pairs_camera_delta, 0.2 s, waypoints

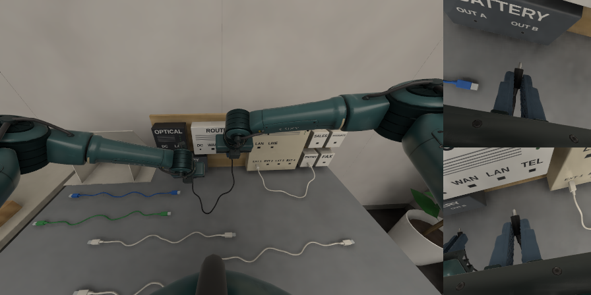R 35 24 548, -2 38 93, 100 -3 3, 11. L -121 118 620, -3 37 93, 100 -3 4, 11. Base. Camera 1335, 0 -80 -60

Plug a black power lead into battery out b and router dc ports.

R: position x=-1 y=-1 z=+0 rotation rx=-0.1 ry=+0.1 rz=+0.0 grip=-10 | L: position x=-3 y=+9 z=+28 rotation rx=+0.1 ry=+0.0 rz=+0.0 grip=-11 | base forward=+0 left=+0 turn_left=+0.0
